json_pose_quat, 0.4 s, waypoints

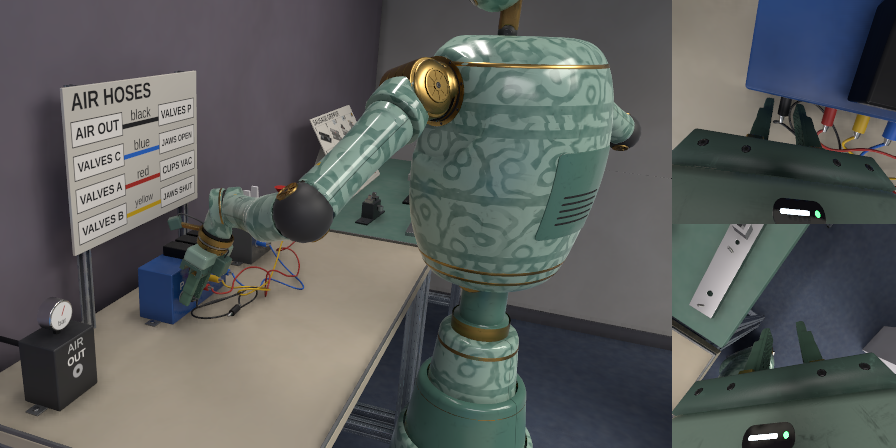R 338 -428 149, 30 -16 -94, -17 -98 11, 34. L 340 519 55, 26 25 -93, 51 -86 -8, 29. Base. Camera -710 1077 625, 71 -63 -32, -65 -76 6
{"right": {"position": [0.338, -0.428, 0.149], "rotation": [0.068, 0.982, -0.076, 0.159], "gripper": 0.034}, "left": {"position": [0.340, 0.519, 0.055], "rotation": [0.086, -0.950, -0.252, -0.162], "gripper": 0.029}, "base": [0.000, 0.000, 0.000]}

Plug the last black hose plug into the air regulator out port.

{"left": {"position": [0.338, 0.518, 0.064], "rotation": [0.089, -0.939, -0.294, -0.157]}}
